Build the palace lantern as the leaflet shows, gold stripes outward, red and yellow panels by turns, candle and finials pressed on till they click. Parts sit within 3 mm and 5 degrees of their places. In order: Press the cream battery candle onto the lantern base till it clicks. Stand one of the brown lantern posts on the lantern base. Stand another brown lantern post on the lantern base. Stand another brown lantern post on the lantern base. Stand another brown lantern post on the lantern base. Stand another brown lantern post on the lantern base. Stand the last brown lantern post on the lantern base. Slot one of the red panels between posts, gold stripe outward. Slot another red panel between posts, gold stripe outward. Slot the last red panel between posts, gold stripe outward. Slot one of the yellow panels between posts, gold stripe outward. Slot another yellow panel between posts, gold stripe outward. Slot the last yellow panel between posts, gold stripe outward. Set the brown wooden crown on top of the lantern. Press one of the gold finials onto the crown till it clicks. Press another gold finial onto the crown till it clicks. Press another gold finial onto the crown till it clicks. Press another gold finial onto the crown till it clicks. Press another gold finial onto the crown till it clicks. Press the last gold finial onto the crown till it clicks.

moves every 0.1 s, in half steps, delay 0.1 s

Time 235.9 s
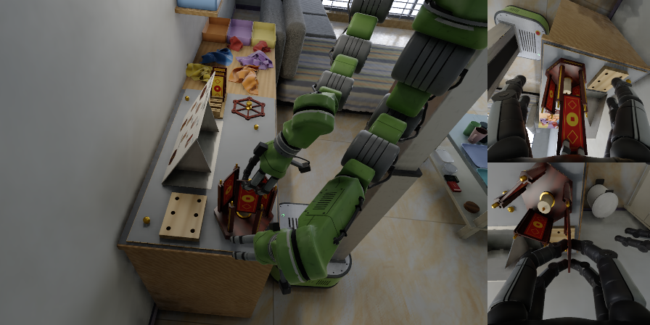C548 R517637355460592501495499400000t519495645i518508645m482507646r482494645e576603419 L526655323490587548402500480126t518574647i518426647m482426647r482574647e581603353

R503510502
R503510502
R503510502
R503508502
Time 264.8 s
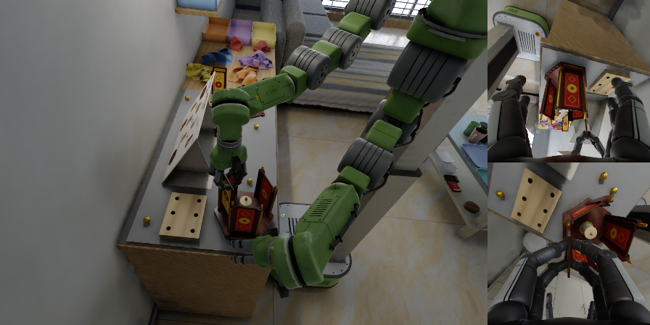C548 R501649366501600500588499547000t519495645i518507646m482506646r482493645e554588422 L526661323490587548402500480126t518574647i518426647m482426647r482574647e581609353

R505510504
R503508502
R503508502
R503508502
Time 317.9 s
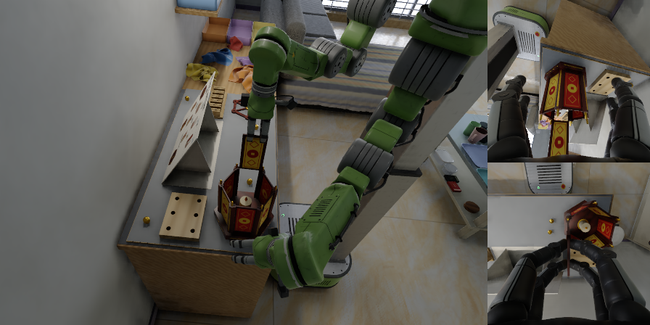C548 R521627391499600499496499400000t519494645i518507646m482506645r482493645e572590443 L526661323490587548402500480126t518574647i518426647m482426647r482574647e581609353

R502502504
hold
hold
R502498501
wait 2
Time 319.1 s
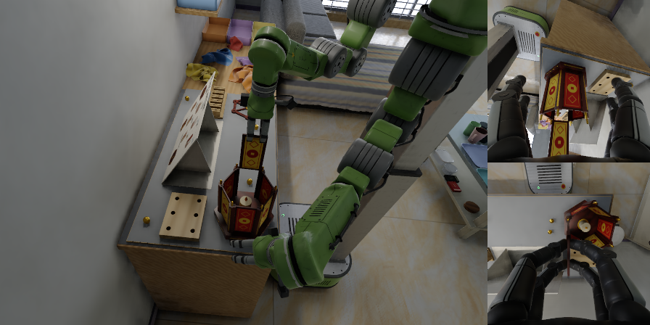C548 R520627391499600499496499400000t519494645i518507646m482506645r482493645e571590443 L526661323490587548402500480126t518574647i518426647m482426647r482574647e581609353

R501498506e499488502 Le498502499
hold
R502500504
R503502502
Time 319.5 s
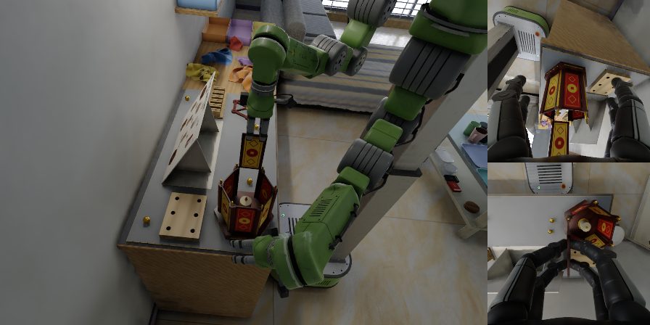C548 R520627391499600499496499400000t519494645i518507646m482506645r482493645e572588444 L526661323490587548402500480126t518574647i518426647m482426647r482574647e581609353

hold
hold
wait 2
R503498500
hold
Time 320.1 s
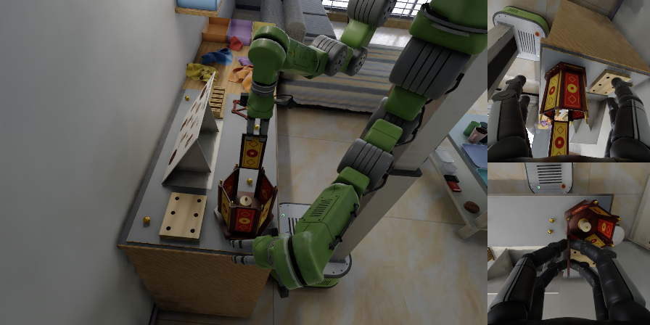C548 R520627391499600499496499400000t519494645i518507646m482506645r482493645e572589444 L526661323490587548402500480126t518574647i518426647m482426647r482574647e581609353

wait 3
R502500501
hold
hold
R503500502
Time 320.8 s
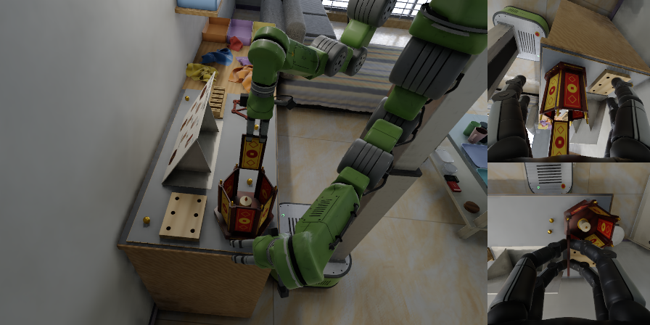C548 R520627391499600499496499400000t519494645i518507646m482506645r482493645e571589443 L526661323490587548402500480126t518574647i518426647m482426647r482574647e581609353

R503502505
hold
R502500504
hold
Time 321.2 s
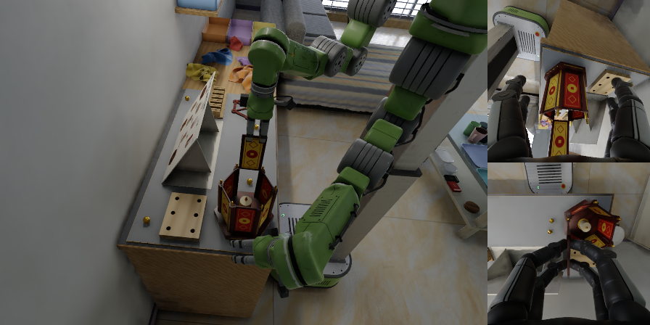C548 R520628391499600499496499400000t519494645i518507646m482506645r482493645e572589444 L526661323490587548402500480126t518574647i518426647m482426647r482574647e581609353

R503500502
R503502502t499529480i500457464
hold
R502502501
R502504501
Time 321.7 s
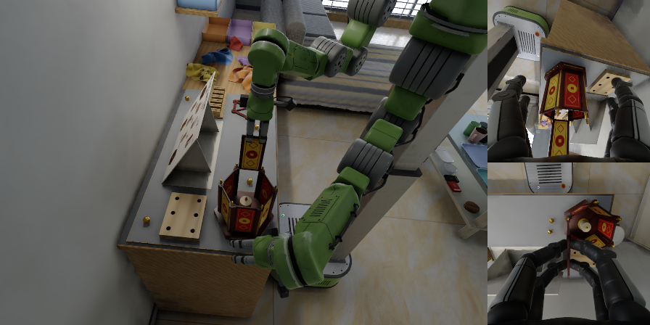C548 R520628391499600499496499400000t518494645i518506646m482506645r482493645e572590444 L526661323490587548402500480126t518574647i518426647m482426647r482574647e581609353

R502506504
R502508504
R503506502
R503504502
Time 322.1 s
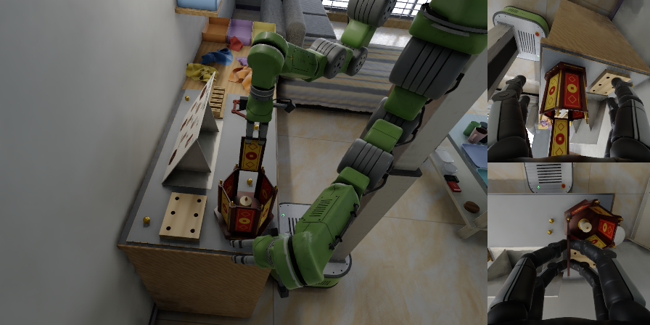C548 R520630391499600499496499400000t518494645i518506646m482506645r482493645e572591444 L526661323490587548402500480126t518574647i518426647m482426647r482574647e581609353

R503504502
R503506502
hold
R503502502
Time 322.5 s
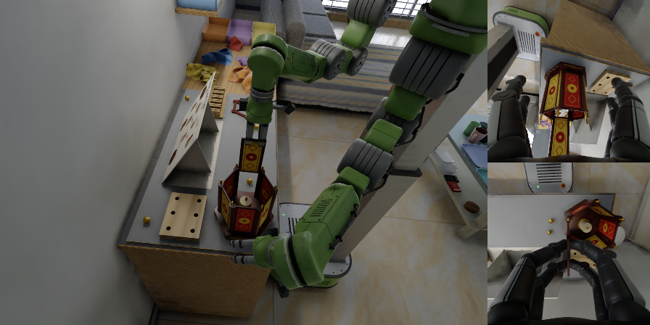C548 R520631391499600499496499400000t518494645i518506646m482506645r482493645e572592444 L526661323490587548402500480126t518574647i518426647m482426647r482574647e581609353

hold
Re498486499
hold
hold
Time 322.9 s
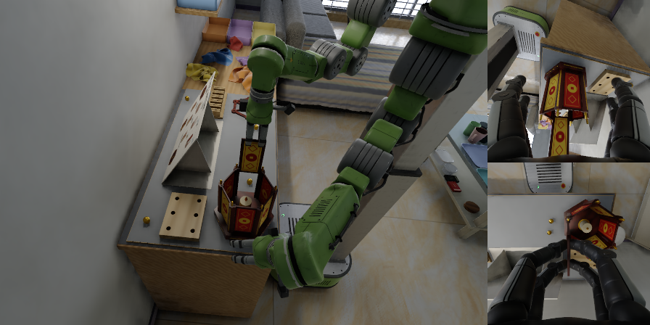C548 R520632391499600499496499400000t518494645i518506646m482506645r482493645e572592444 L526661323490587548402500480126t518574647i518426647m482426647r482574647e581609353

hold
R503500502t500530479i500458467r500541468
R503506502
R503510502
R502510501
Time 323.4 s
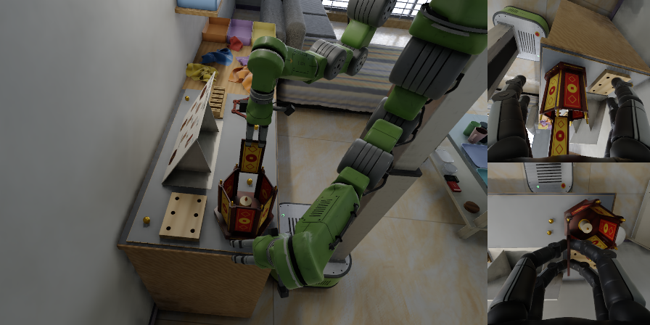C548 R520633391499600499496499400000t518494645i518507646m482506645r482493645e572592444 L526661323490587548402500480126t518574647i518426647m482426647r482574647e581609353

R502510501
R503510502
R503510502
R503510502
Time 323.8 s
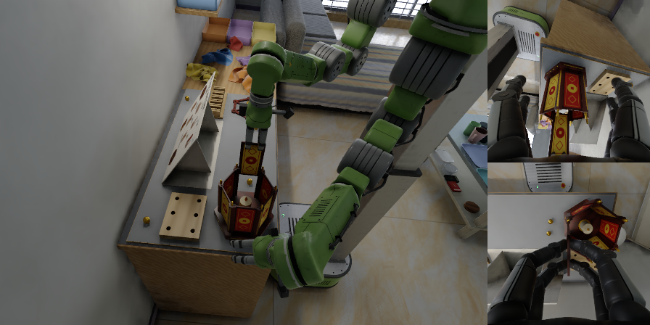C548 R520635391499600499496499400000t518494645i518507646m482506645r482493645e572594444 L526661323490587548402500480126t518574647i518426647m482426647r482574647e581609353

R503510502
R503510502
R503510502
R503510502
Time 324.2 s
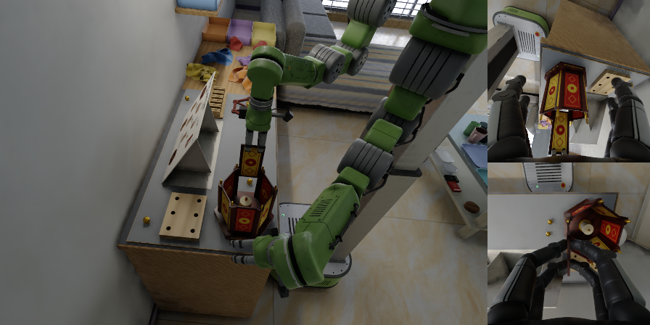C548 R520638391499600499496499400000t518494645i518507646m482506645r482493645e572596444 L526661323490587548402500480126t518574647i518426647m482426647r482574647e581609353

R502510501
R502510501
R503508502
R503510502
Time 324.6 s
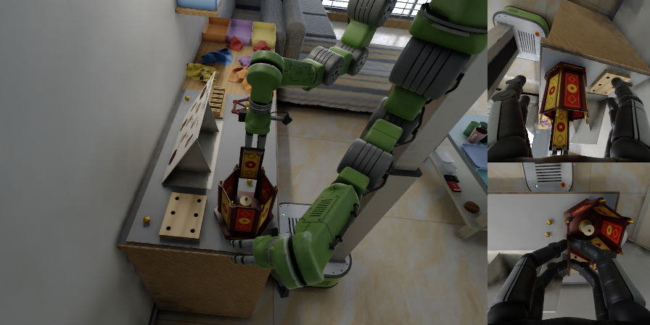C548 R520640391499600499496499400000t518494645i518507646m482506645r482493645e572597444 L526661323490587548402500480126t518574647i518426647m482426647r482574647e581609353

R503510502
R502510504
R500510503
R502510501
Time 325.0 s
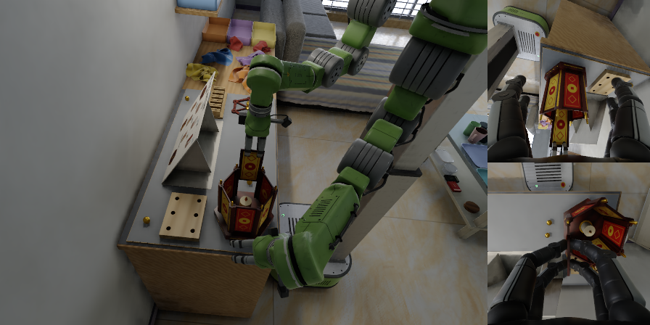C548 R520643391499600499496499400000t518494645i518507646m482506645r482493645e573599445 L526661323490587548402500480126t518574647i518426647m482426647r482574647e581609353

R503508502
R503510502
R503512502
R503510502
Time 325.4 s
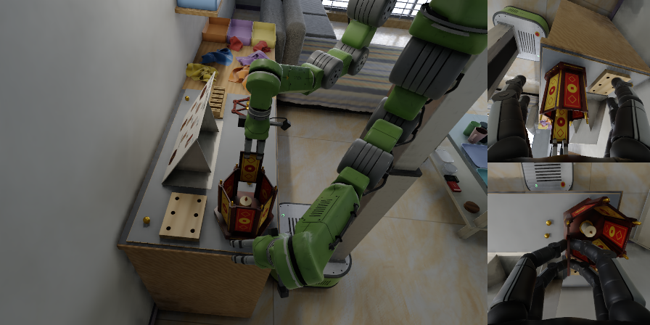C548 R520645391499600499496499400000t518494645i518507646m482506645r482493645e573600445 L526661323490587548402500480126t518574647i518426647m482426647r482574647e581609353

R503510502
R502510501
R503510502
R503510502
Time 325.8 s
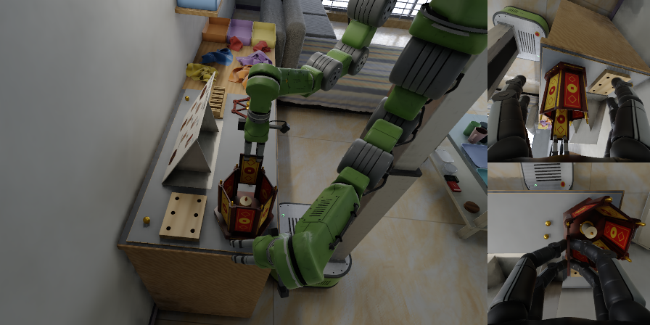C548 R520648391499600499496499400000t518494645i518507646m482506645r482493645e573602445 L526661323490587548402500480126t518574647i518426647m482426647r482574647e581609353

R503510502
R502510501
R502510501
R503510502
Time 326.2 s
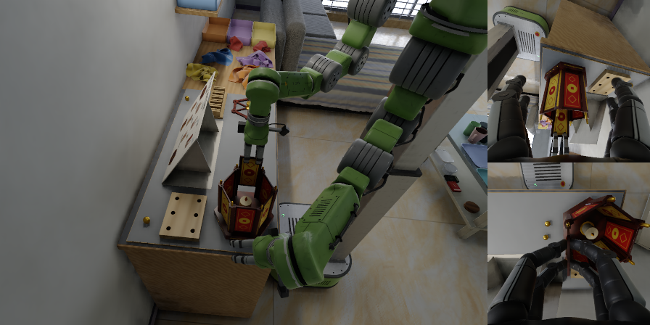C548 R520650391499600499496499400000t518494645i518507646m482506645r482493645e573604445 L526661323490587548402500480126t518574647i518426647m482426647r482574647e581609353

R502508504
R502510504
R502510501
R502510501
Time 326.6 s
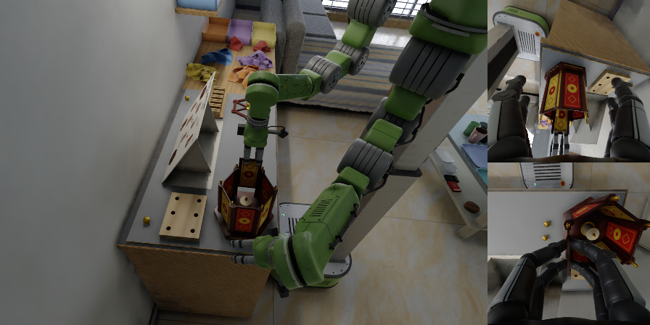C548 R520653391499600499496499400000t518494645i518507646m482506645r482493645e573605445 L526661323490587548402500480126t518574647i518426647m482426647r482574647e581609353

R502508501
R503510502
R503512502
R503510502
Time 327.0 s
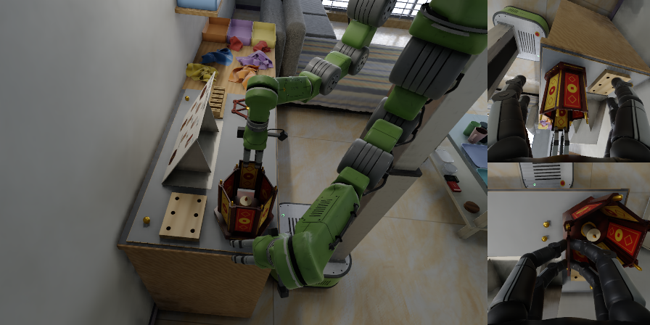C548 R520655391499600499496499400000t518494645i518507646m482506645r482493645e573606445 L526661323490587548402500480126t518574647i518426647m482426647r482574647e581609353

R503508502
R503510502
R502510501
R502510501
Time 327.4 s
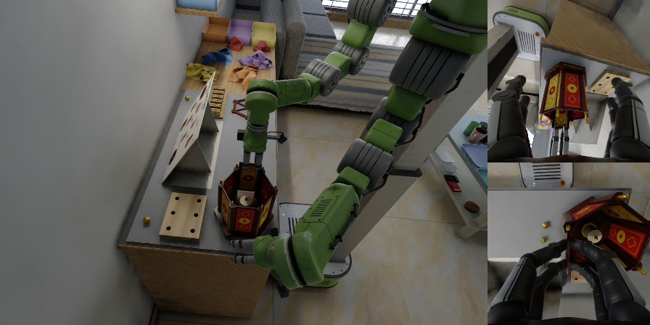C548 R520658391499600499496499400000t518494645i518507646m482506645r482493645e574608445 L526661323490587548402500480126t518574647i518426647m482426647r482574647e581609353

R502510501
R503510502
R503510502
R503510502
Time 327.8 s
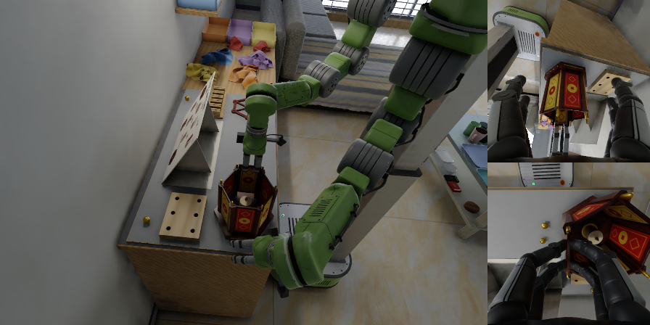C548 R520660391499600499496499400000t518494645i518507646m482506645r482493645e574609445 L526661323490587548402500480126t518574647i518426647m482426647r482574647e581609353

R502510501
R502510501
R503510502
R503510502
